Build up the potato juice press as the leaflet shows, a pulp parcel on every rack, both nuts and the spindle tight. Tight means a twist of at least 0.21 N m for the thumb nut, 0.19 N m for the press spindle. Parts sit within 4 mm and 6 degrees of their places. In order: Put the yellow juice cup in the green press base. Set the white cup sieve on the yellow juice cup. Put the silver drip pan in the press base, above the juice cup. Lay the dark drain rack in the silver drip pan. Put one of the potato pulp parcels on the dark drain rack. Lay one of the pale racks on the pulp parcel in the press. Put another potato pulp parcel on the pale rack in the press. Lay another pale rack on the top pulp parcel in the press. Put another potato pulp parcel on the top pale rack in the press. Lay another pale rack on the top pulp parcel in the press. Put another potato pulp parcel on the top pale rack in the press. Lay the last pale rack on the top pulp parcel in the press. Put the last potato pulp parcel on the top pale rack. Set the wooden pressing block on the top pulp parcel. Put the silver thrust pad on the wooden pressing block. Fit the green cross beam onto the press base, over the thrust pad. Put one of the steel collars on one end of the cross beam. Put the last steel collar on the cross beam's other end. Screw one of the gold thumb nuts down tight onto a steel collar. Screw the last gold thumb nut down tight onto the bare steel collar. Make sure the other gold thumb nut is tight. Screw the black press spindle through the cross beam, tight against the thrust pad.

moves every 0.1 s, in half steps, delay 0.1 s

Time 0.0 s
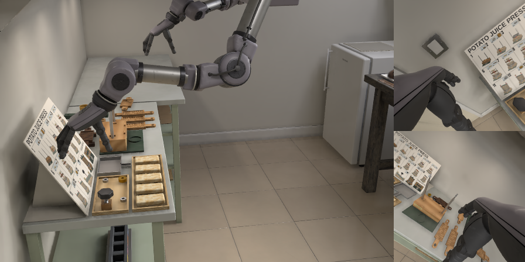C522 R461600728500600500401500487096t515488623i526605624m505606625r484606622l460602603e551544781 L426622525500600500599500513096t515512623i526395624m505394625r484394622l460398603e524578559

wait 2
Rr501490501l500498501
Rr504458494l505476507
Rr505437467l511447495
Rr503451447l512441467
Rr501480455l507464454
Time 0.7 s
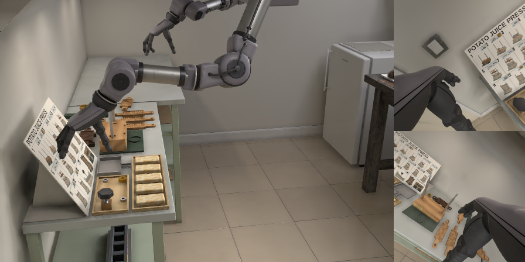C522 R461600728500600500401500487096t515488623i526605624m505606625r488560612l467572609e551544781 L426622525500600500599500513096t515512623i526395624m505394625r484394622l460398603e524578559

Rl501491467
Rr500501493l499502486
Rr500500498l500501494
R499520508501494502500t500504501i500497501m500496500
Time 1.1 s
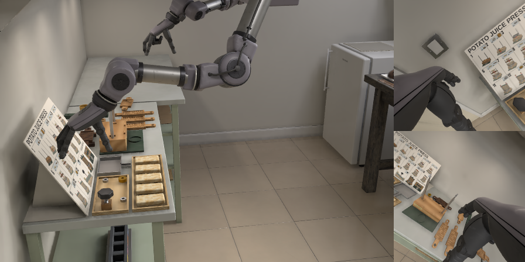C522 R461600728500600500401500487096t515488623i526605624m505606625r489540567l473538563e551544781 L426622525500600500599500513096t515512623i526395624m505394625r484394622l460398603e524578559

R496550521504486502500t500507501i499493501m500493500
R494578532507480502500t500509501i499490501m500490500
R493592538508474504500t500510500i499490500m500490500
R492600543508472504500t500510500i499491500m500489500
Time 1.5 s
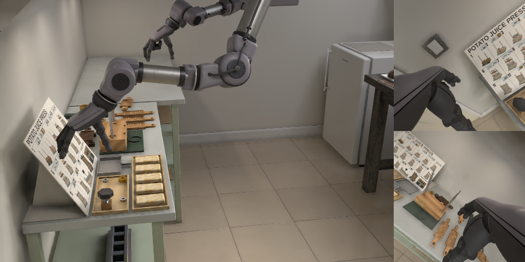C522 R460609732499600502402500478089t515495624i525597626m505599625r489540566l473537560e556551776 L426622525500600500599500513096t515512623i526395624m505394625r484394622l460398603e524578559

R491600544508472504500t500502500i500501500m500499500
R491602542509470506500t500513500i500494500m500493499r500500498l500500499
R491600542509470506500t500504500i500499500m500498500r500500499l500501500
R492604546509470506500t500503500i500497499m500496500r500500501l500501500
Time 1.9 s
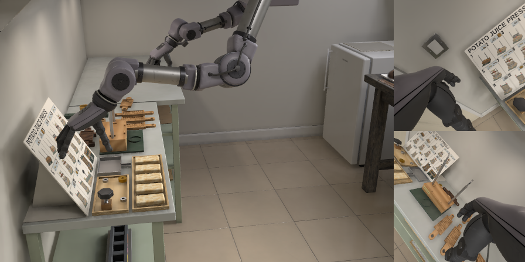C522 R458630741495600507409499458072t515504624i525591626m505591625r489540566l473537559e559562767 L426622525500600500599500513096t515512623i526395624m505394625r484394622l460398603e524578559

R491600544509472506500t500501500i500501500r500500501l500500501
R492598543509472506500t500514499i500494500m500493499r500500499l500500499
R492598543510472503500t500499500i500498500m500499500r500501500l500499500
R494588539510474503500r500500501
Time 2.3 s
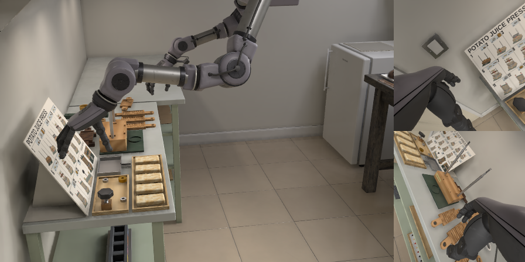C522 R456651750489599512420498441060t515512624i524588626m505585625r489540566l473538560e554571759 L426622525500600500599500513096t515512623i526395624m505394625r484394622l460398603e524578559

R494566529507480502500i500501500r500500501
R498538517504488502500
R499516508
hold
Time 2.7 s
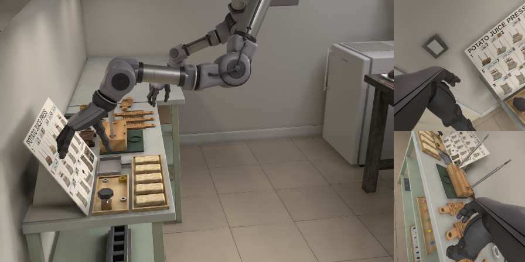C522 R455666757486598514429500430064t515508624i524586626m505586625r489540566l473537560e545575755 L426622525500600500599500513096t515512623i526395624m505394625r484394622l460398603e524578559

hold
R500500500
B501497501
B503491505
B507482511
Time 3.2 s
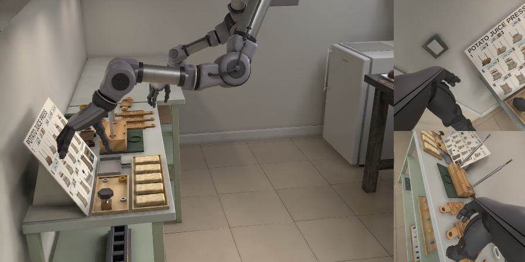C522 R455666757486598514429500429064t515507624i524586626m505586625r489540566l473537560e544576755 L426622525500600500599500513096t515512623i526395624m505394625r484394622l460398603e524578559

B511472517
B515463522
B518455527
B521449530
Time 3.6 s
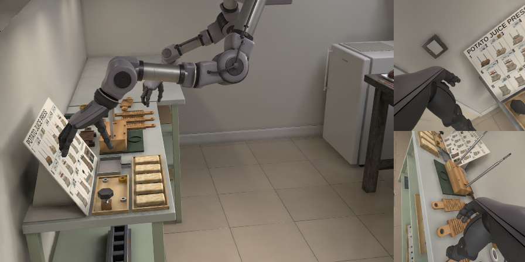C522 R445666762485598514433500426064t515507624i524586626m505586625r489540566l473537560e534576764 L426622529500600500598500518096t515512623i526395624m505394625r484394622l460398603e522578567

B523444533
B526439537
B527436539
B527435539
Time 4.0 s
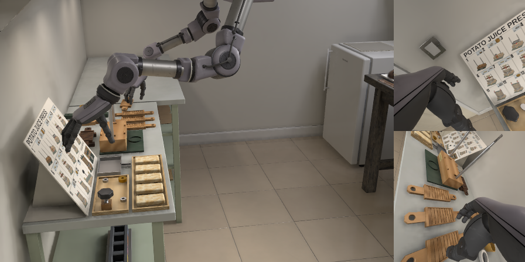C522 R422666772484598513440500420064t515507624i524586626m505586625r489540566l473537560e510576782 L425622538500600500596500527096t515512623i526395624m505394625r484394622l460398603e518578586

B527434540
B527436538
B526439537
B524442535
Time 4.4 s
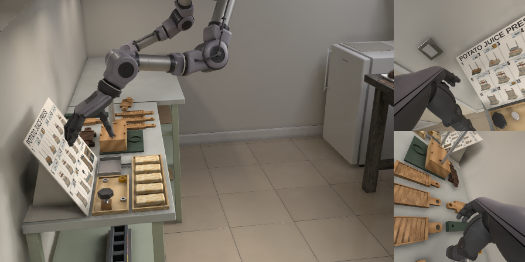C522 R393666781482598511450500414064t515507624i524586626m505586625r489540566l473537560e480576801 L423622549500600500592500538096t515512623i526395624m505394625r484394622l460398603e510578607

B521447532
B519453528
R500500500 B516461523
B512470518
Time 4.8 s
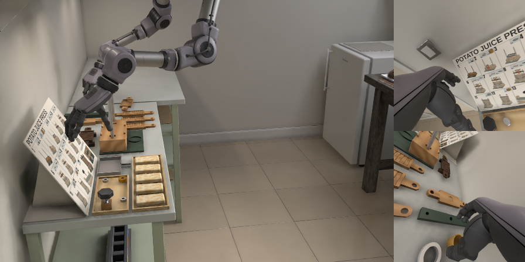C522 R368666786481598509458500409064t515507624i524586626m505586625r489540566l473537560e453576814 L421622558500600500588500547096t515512623i526395624m505394625r484394622l460398603e502578623

B509478513
B505488507
hold
hold
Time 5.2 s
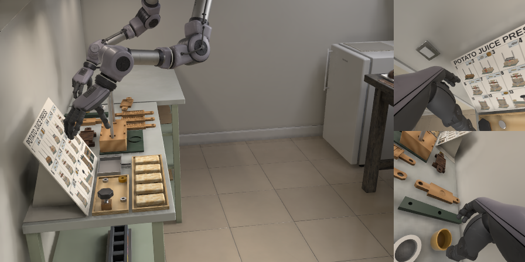C522 R357666787481598508462500408064t515507624i524586626m505586625r489540566l473537560e441576819 L419622562500600500587500550096t515512623i526395624m505394625r484394622l460398603e497578630

hold
hold
hold
hold
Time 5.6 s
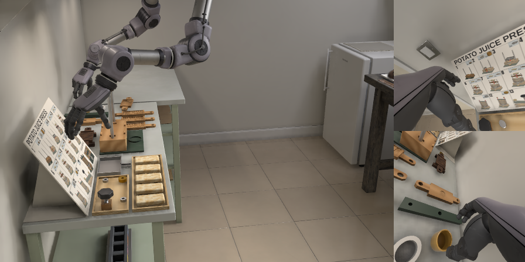C522 R358666787481598508462500408064t515507624i524586626m505586625r489540566l473537560e442576819 L419622561500600500587500550096t515512623i526395624m505394625r484394622l460398603e497578630

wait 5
R496524508
R494548515
R495558514
R498554507
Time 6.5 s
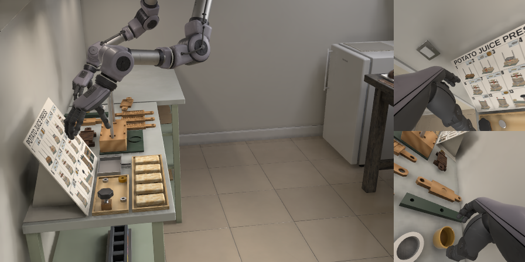C522 R357671789481598508462500408064t515507624i524586626m505586625r489540566l473537560e439577816 L419622561500600500587500550096t515512623i526395624m505394625r484394622l460398603e497578630

R500542503
R500530500t500502500i500499500m500498500
R500518500t500506500i500495500m500495500
R500508500t500509500i499492500m500492500
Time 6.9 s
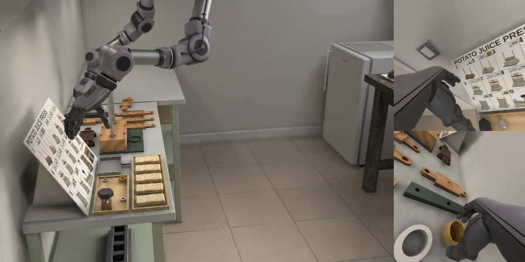C522 R357680789481598508462500408064t515508624i524586626m505586625r489540566l473537560e434580809 L419622561500600500587500550096t515512623i526395624m505394625r484394622l460398603e497578630

Rt500510500i499490500m500490500
R500500500t500510500i499490500m500490500
R500500500500498500500t500503500i500498500m500499500r500500499
Rt501515497i500494498m500495498r500500497l500501498
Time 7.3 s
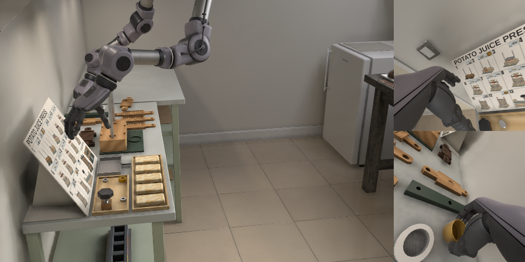C522 R357681789481598508462500408045t515516625i523577626m505576625r489540566l473537560e433580808 L419622561500600500587500550096t515512623i526395624m505394625r484394622l460398603e497578630

R500500500500500500500t502527493i499489497m500490496l500500497
R500500500t503530492i499485497m500486496r500500497
R500494500t503530492i499482497m500484496r500500497l500500498
R500466503r500500497l500500498
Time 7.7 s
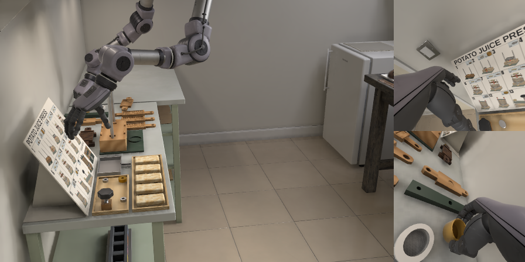C522 R357681789481598508462500407043t515519624i523577625m505576625r489540563l473537557e433580808 L419622561500600500587500550096t515512623i526395624m505394625r484394622l460398603e497578630

R498438501t503530491r500500497l500500498
R501430502t503531491r500501497l500500498
R502440499
R502466499t503530491r500501498l500501498
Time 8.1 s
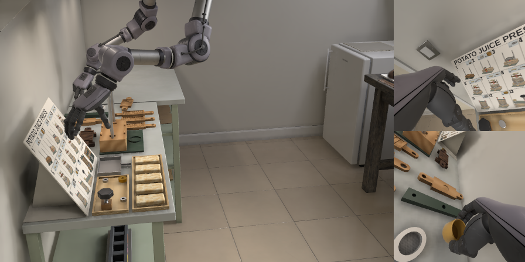C522 R357671790481598508462500407042t515519624i523576625m505575625r489541559l473537554e439577816 L419622561500600500587500550096t515512623i526395624m505394625r484394622l460398603e497578630

hold
R499500498t503529492i499484497m500486496r500501498l500501498
hold
Rt502528493r500501499l500501499 B500501501
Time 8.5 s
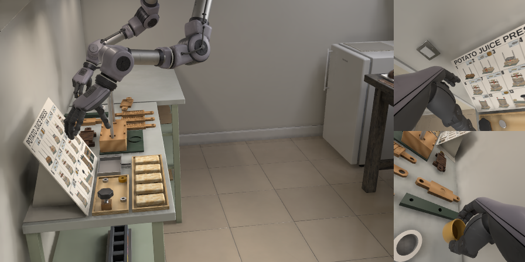C522 R357667789481598508462500407042t515519624i523576625m505575625r488542557l473539552e440575819 L419622561500600500587500550096t515512623i526395624m505394625r484394622l460398603e497578630

Rt502524494i499486497m500488496 B497507509
Rt502519496i499489498m500491497l500501499 B491517523
Rl500501499 B485529541
B479538555
